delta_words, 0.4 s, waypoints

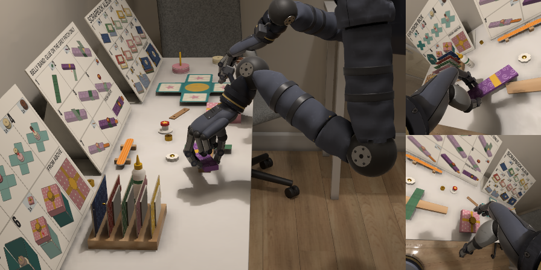R 87 611 1699, 0 100 0, -90 0 43, 96, tips 15 -12 123, 21 106 124, 4 106 125, -13 107 122, -28 104 102. L -11 670 1353, 0 100 -1, 95 0 30, 27, tips 15 -24 124, 24 -67 125, 7 -66 125, -10 -42 56, -22 -42 51. Camera 740, -1 41 91, 100 3 0

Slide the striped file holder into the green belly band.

R right 0 L left 3 down 7 away 83 cw 16 close 15t501487497i499507498m500507497r500501501l500500500
